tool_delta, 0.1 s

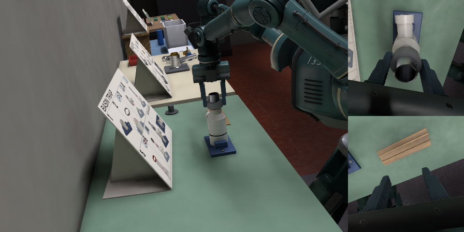R 98 363 1499, 0 100 0, 12 0 99, 56. L 67 415 1230, 0 100 0, 100 0 -8, 48. Base. Camera 569, -5 34 94, 99 15 0

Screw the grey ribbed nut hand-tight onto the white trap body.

L500501510500500500491
